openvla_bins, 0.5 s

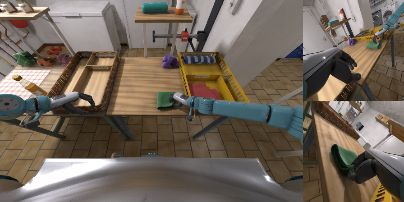R 143 14 657, -18 33 92, -62 -77 15, 17, tips 16 34 123, 21 65 124, 5 67 125. L -294 37 477, 40 51 76, -50 82 -29, 25, tips 15 -27 124, 21 -67 126, 4 -67 126. Base. Head 0 57. Camera 583, 0 -54 -84

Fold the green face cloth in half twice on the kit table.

128 128 128 128 128 128 54 128 126 128 128 130 128 128 128 128 128 128 128 128 128 128 65 128 128 128 128 128 128 128 128 128 128 128 128 128 128
